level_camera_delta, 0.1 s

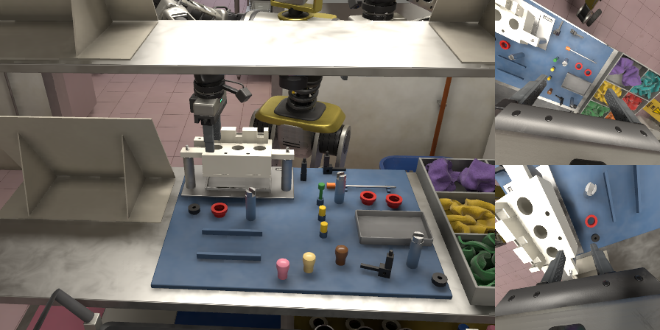R -90 569 992, 0 100 0, -21 0 -98, 48. L 267 412 1019, 0 100 0, 99 0 17, 110. Base. Camera 1637, -1 54 84, 100 2 0

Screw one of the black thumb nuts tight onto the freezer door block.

R495501494500518500500 L500500500 B500500500
